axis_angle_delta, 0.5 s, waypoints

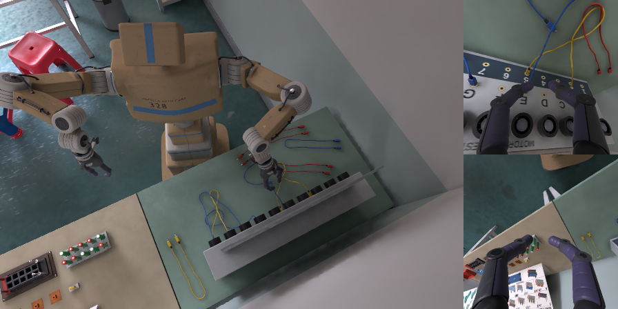R 370 -298 1083, 20 -5 -98, 26 97 0, 25, tips 0 -21 146, 0 21 146. L 452 399 962, 36 34 -87, -69 73 0, 25, tips 0 21 146, 0 -20 147. Base. Camera 730 169 2144, -34 4 -94, 11 99 1

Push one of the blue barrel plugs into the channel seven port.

right position: 0.0 -0.1 0.0; gripper: 2.5; thumb: 0.0 -0.1 0.0
left position: -2.4 -0.7 -1.4; rotation: 0.01 0.03 1.00 15.5; gripper: 1.2; thumb: 0.0 -0.7 0.0; index: 0.0 0.8 0.0
